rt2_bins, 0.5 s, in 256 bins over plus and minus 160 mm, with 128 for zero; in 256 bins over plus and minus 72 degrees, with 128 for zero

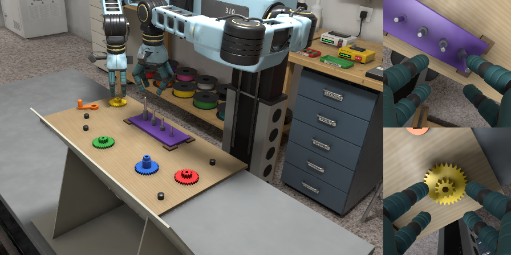R 352 -243 66, 0 0 -100, -55 -83 0, 37, tips 19 -26 131, 19 26 131, -19 26 131, -19 -27 131. L 362 -39 148, 1 -1 -100, 50 -87 1, 37, tips 19 27 131, 19 -26 131, -19 -27 131, -19 26 131. Base. Camera 1020 806 608, -61 -62 -49, -73 68 4

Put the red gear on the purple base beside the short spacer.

0 128 129 127 128 128 128 172 128 128 128 128 128 128 128 128 128 128 128 128 163 216 116 128 128 128 170 128 128 128 128 128 128 128 128 128 128 128 128 128 128 128
